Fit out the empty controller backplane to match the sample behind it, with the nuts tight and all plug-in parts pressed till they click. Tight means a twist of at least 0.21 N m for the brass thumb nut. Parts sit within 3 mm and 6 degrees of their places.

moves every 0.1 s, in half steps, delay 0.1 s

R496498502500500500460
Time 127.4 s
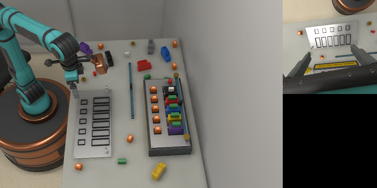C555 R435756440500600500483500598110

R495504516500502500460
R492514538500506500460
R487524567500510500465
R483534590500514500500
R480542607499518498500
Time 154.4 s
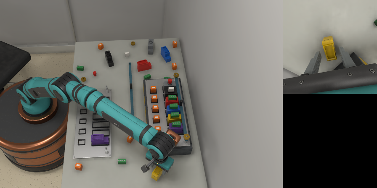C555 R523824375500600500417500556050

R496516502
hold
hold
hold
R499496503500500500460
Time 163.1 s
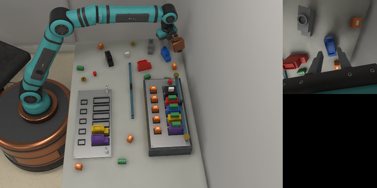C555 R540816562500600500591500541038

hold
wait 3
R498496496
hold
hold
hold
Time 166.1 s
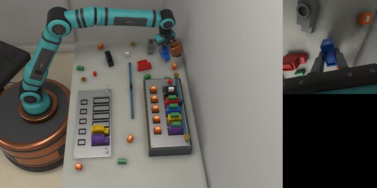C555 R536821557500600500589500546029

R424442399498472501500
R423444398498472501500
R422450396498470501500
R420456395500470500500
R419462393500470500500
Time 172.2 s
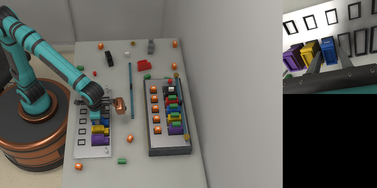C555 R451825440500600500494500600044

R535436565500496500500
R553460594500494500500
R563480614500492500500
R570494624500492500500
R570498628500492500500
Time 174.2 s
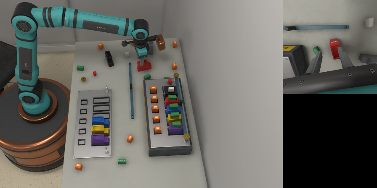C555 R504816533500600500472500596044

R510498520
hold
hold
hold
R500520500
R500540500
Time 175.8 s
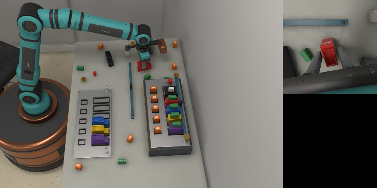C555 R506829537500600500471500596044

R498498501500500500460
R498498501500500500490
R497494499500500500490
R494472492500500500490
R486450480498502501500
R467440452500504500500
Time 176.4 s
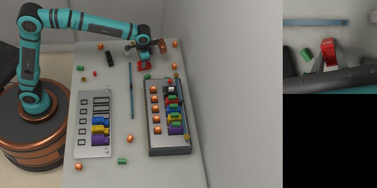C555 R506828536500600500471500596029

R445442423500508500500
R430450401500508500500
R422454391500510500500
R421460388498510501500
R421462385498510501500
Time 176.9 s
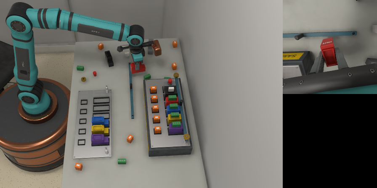C555 R496818521500600500475500597029

R420470383498508501500
R418478383500508500500
R418490383500508500500
R417500381498510501500
R417510381498510501500
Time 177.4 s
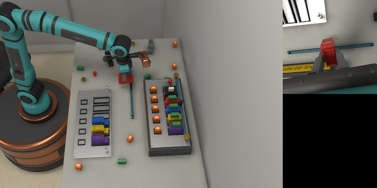C555 R479812497500600501482499598029

R417516381498510501500
R418518383498510501500
R418518383498508501500
R419518384498508501500
R422520387498508501500
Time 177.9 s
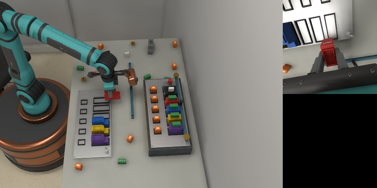C555 R463816472500600501489499599029

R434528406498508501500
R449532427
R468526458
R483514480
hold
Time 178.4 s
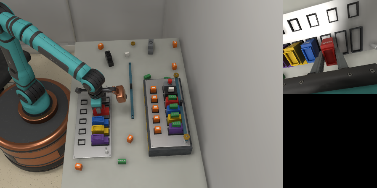C555 R451821453500600501493499600029

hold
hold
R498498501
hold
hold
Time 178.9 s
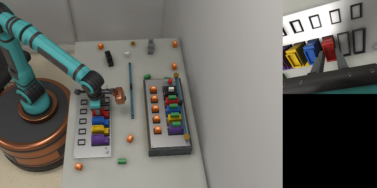C555 R450822452500600500493500600029

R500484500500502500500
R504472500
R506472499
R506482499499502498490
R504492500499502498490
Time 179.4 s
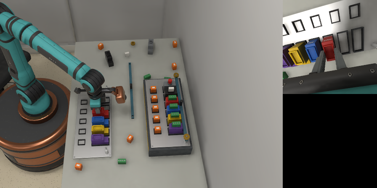C555 R450819452499600500494500600025

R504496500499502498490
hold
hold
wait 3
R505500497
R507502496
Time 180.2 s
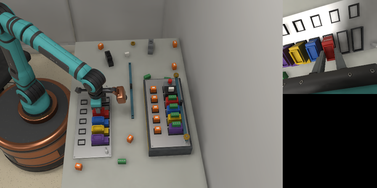C555 R451819452498600501495499600024

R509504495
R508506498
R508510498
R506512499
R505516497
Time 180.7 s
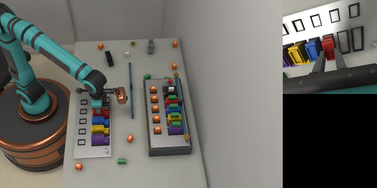C555 R451820452497600501494499600024

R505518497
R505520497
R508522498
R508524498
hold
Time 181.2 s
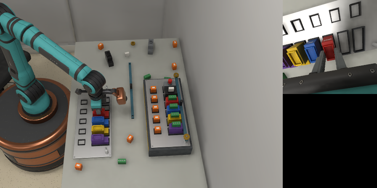C555 R451821452499600501494499600024

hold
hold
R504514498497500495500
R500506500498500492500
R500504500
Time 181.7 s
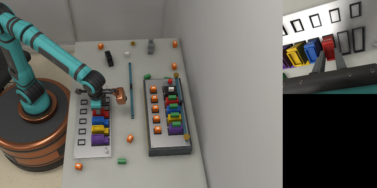C555 R451821452499600500494499600024

R501504502
R501502502498500496500
hold
hold
hold
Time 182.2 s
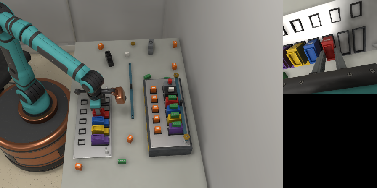C555 R450821452501600499494501600024

R498496501500500500500
hold
hold
hold
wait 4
R496496502500500500518
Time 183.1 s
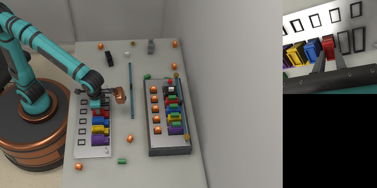C555 R450821452501600500494501600024

hold
hold
hold
R499494503
R500476509500500496500
R502460526500498496500
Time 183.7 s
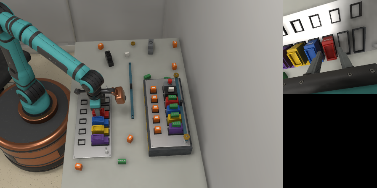C555 R450821452501600500494500600042

R502458562499494498500
R505472598500492500500
R507488624500490500500
R506496636500490500500
R506498640500488500500
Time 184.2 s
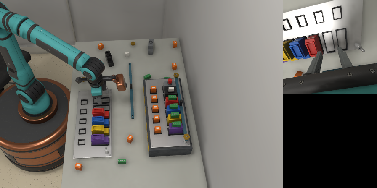C555 R452815469502600499490501599042

R507500642500488500500
R507500642502488499500
R505500643502490499500
R505500643502490499500
R505500643502488499500
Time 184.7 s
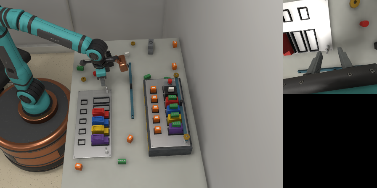C555 R453816498502600499482502598042

R507502642502488499500
R507502642502488499500
R507500642502488499500
R506500640502490499500
R506500636502490499500
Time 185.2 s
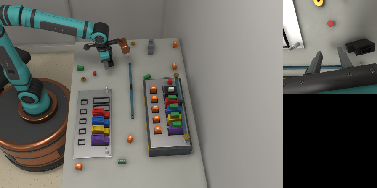C555 R455816527502600499473502596042

R506502627502490499500
R507500611503490501500
R505500589
R504500556503496501500
R500500527
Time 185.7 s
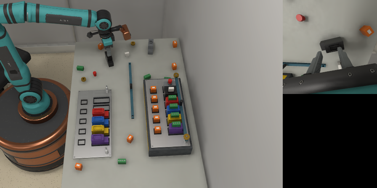C555 R456817551502600499467501594042

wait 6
R499498498
hold
hold
hold
R498498501499500498538
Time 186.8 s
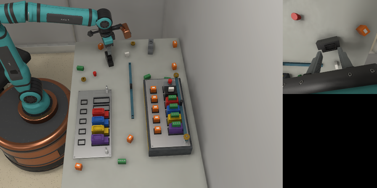C555 R457817552502600500467501594042

hold
hold
hold
R497502499
R496520500499498503500
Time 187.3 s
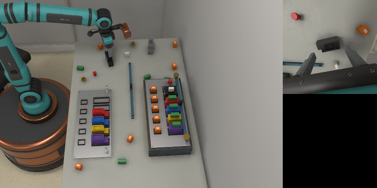C555 R457817553503600500467501594080

R494538501500498504500
R494554501
R496554500
R496546500
R497532499
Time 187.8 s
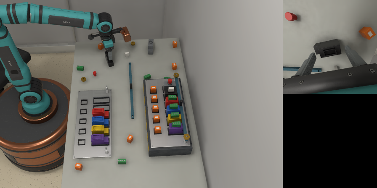C555 R456825553500600499466501594080

hold
hold
hold
R500498500500500500460
R500498500500500500460
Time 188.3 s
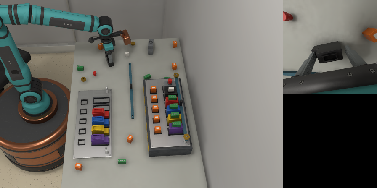C555 R456829553500600500466501594080

R498498501500500500460
R497498499500500500490
R497498499500500500490
R497484495500498500490
R497462490500496500500
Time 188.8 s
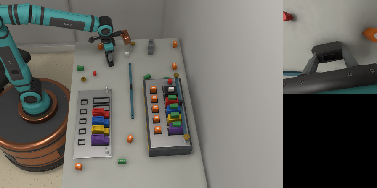C555 R456829553500600500466501594059

R494446467502486499500
R493446438502474499500
R490452411500464500500
R492458396500458500500
R491462390497454499500
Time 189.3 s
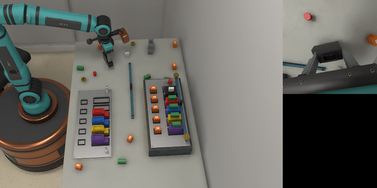C555 R455820542501600501452500588059

R490466388497454499500
R488466389497454499500
R488466389498454501500
R488464387498454501500
R489466386498454501500
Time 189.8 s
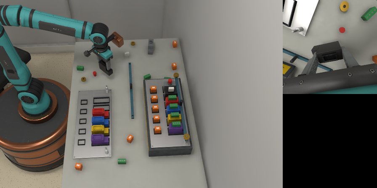C555 R453813519501600501425500567059

R488470387498454501500
R488478389498454501500
R488488389497454499500
R490498388497454499500
R490512388498452501500
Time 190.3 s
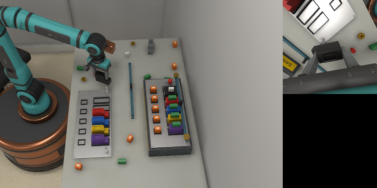C555 R451808496501600501408501538059

R490526388498452501500
R491540390498454501500
R490546393497456499500
R490550406497462499500
R491554426498470501500
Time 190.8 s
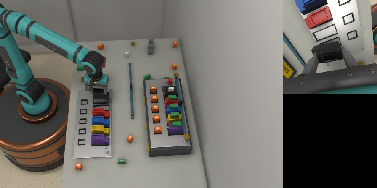C555 R450815473501600501400501505059

R493544452498480501500
hold
hold
hold
R498498501
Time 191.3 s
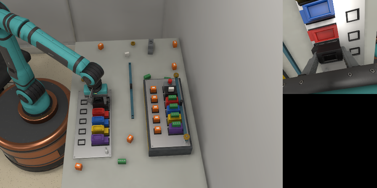C555 R449822465501600500400501494059

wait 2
R497502504
R497506504
R497510504
R496512502
R496514502
R496516502
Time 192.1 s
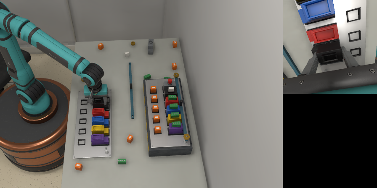C555 R449824465501600500400501494059

R498518501
R498512501
R498506501
hold
hold
R498498501
hold
hold
hold
R498496501
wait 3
R498498501500500500521
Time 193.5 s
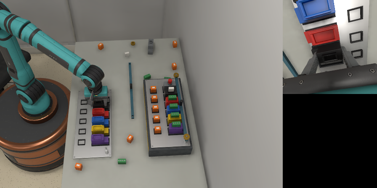C555 R449827465501600500400501494059

hold
hold
hold
hold
R499480503
R499458503
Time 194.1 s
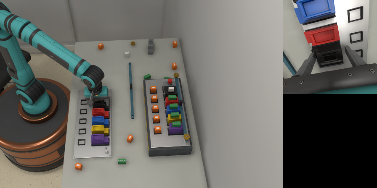C555 R449827465500600500400501494080

R511442521498508501500
R524440546498518501500
R543454575500532500500
R555474595500540500500
R564488604502546499500
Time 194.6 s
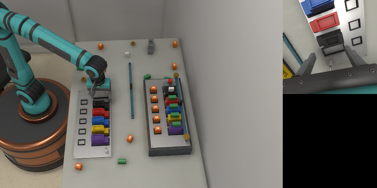C555 R454817473500600500400500506080

R568496611502546499500
R566498612501548497500
R567498614501548497500
R567498614501548497500
R567498614502548499500
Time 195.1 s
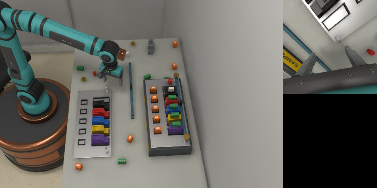C555 R468816495500600499408501539080

R567498614502548499500
R567498614502548499500
R567498614502548499500
R567498614502548499500
R566500612502548499500
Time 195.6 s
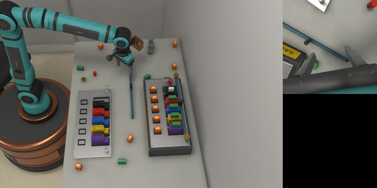C555 R482816519500600499427501568080

R566498612502548499500
R568498611501548497500
R569498613501548497500
R569498613502548499500
R567500614502548499500
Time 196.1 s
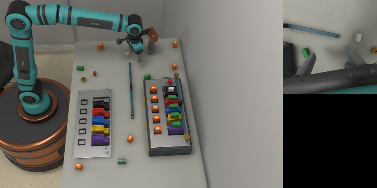C555 R497816542501600499455501589080

R566498612502546499500
R566498612502546499500
R564498609502546499500
R562502603500544500500
R553504592500540500500
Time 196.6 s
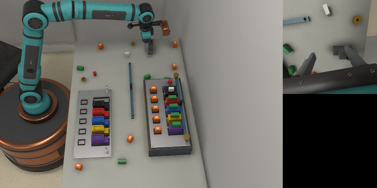C555 R511816565500600500488500599080

R546506577500534500500
R531504552502522499500
R516502528502512499500
R505498509
hold
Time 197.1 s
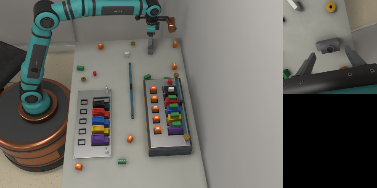C555 R519818578500600500507500600080

hold
hold
R497516499
R497536499
R497550499
R499552498
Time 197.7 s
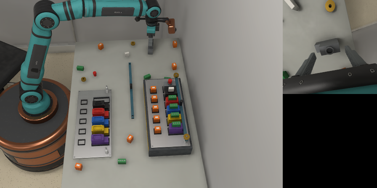C555 R519821578500600500507500600080

R499544498
R497532499
R497518499
hold
hold
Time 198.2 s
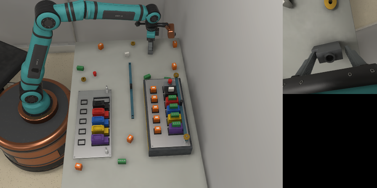C555 R519829578500600500507500600080

hold
R499496498500498500460
R499496498500498500460
R497498499500500500460
R498498501500500500490
R497494499500500500490
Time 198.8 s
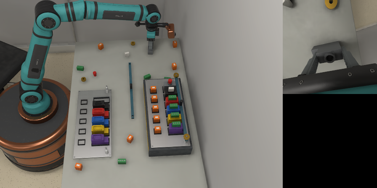C555 R519829578500600500507500600059

R495474494500496500490
R486454482500492500500
R468448455499480498500
R451456431499468498500
R438468413500460500500
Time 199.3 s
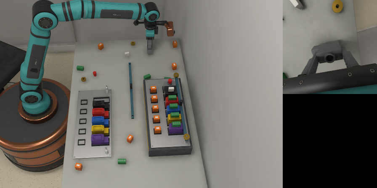C555 R516823574500600500500500600059

R431474405500456500500
R430478401500454500500
R430478401500452500500
R430480401498452501500
R430480401498452501500
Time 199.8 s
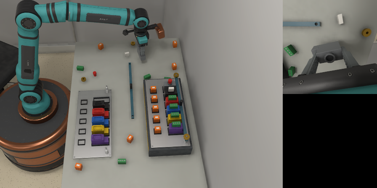C555 R502819554501600500467500595059

R428480402498452501500
R428478402500452500500
R428478402500454500500
R430480401498454501500
R430480401498454501500
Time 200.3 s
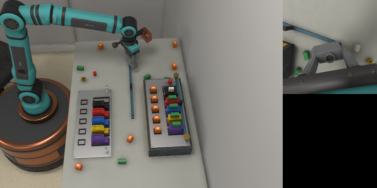C555 R488815534501600501437500578059

R430480401498452501500
R428480402498452501500
R428478402498452501500
R428478402498452501500
R430480401498454501500
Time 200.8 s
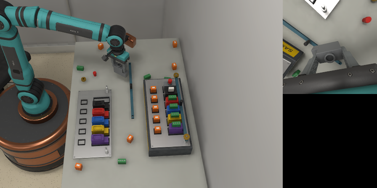C555 R473811513501600500414501551059

R430482401498454501500
R430486401498454501500
R430494401498452501500
R430504403498454501500
R434532410498456501500
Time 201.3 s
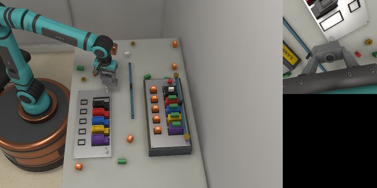C555 R459809492501600500402501519059

R441554420498462501500
R456568439498470501500
R469566457498480501500
R482546478
hold
